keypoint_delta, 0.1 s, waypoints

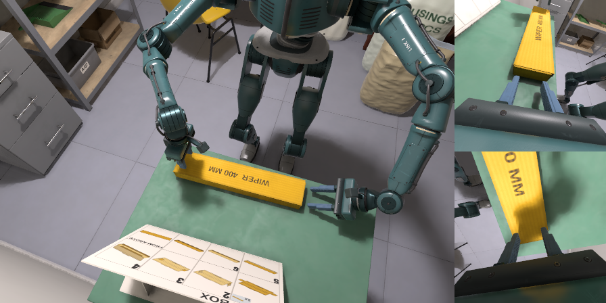R -164 797 428, 0 100 -1, -29 -1 -96, 44. L 233 845 308, -81 53 25, 29 -1 96, 44. Base. Camera 871, -3 87 49, 100 4 0

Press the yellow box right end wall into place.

R466513512489501504486498495 L492500504501500498501499498 B500500500
